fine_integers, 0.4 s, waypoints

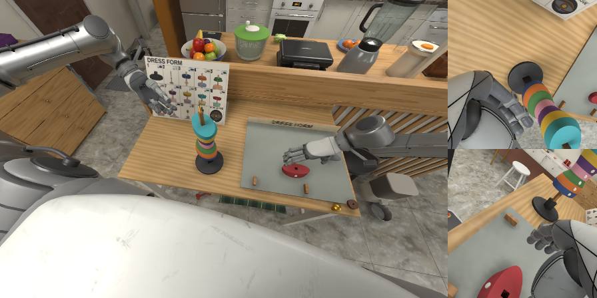R 473 -212 96, 1 0 -100, -27 96 0, 104, tips 7 -25 126, 25 128 125, 6 128 125, -11 129 121. L 431 314 300, -35 -93 -10, -7 -8 99, 27, tips 14 -24 135, 25 -68 137, 7 -66 137, -11 -43 72. Base. Camera 120 22 656, 49 16 -86, 31 -95 0
47344,-21188,9630,-4212,31078,-32,10370,693,-2527,12596,2484,12800,12475,649,12847,12527,-1126,12920,12097,43130,31402,29999,16451,-3283,-2387,2684,1411,-2376,13469,2494,-6755,13662,651,-6605,13671,-1068,-4340,7159,0,0,0

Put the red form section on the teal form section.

47160,-20635,2257,-3662,31194,-53,10370,655,-2747,12467,2490,12803,12471,651,12844,12534,-1148,12936,12080,43144,31393,29992,16452,-3282,-2386,2693,1382,-2400,13465,2493,-6708,13658,649,-6591,13665,-1116,-4338,7151,12,-12,-3
